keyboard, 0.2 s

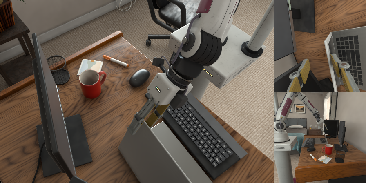R 40 629 315, -44 85 -29, 71 53 47, 54. Camera 843, 4 82 57, 100 -4 0

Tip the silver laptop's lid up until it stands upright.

> a19 r5 s13 x1
